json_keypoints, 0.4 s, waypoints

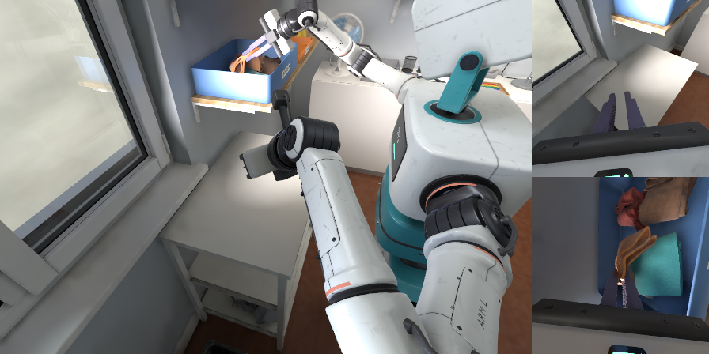R 654 -332 1252, 82 -12 -56, -55 9 -83, 10. L 445 144 1167, 55 -49 -67, -66 -75 0, 20. Base. Camera 254 578 1545, 27 -70 -66, -94 -34 -2
{"right": {"points": [555.7, -318.0, 1319.2, 662.3, -333.8, 1264.4, 645.6, -331.1, 1239.4]}, "left": {"points": [378.4, 203.1, 1247.4, 431.7, 128.8, 1167.0, 458.3, 159.0, 1166.9]}, "base": [0.0, 0.0, 0.000]}

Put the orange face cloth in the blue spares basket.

{"right": {"points": [555.2, -275.1, 1306.7, 645.7, -306.1, 1233.2, 629.1, -300.4, 1214.8]}}
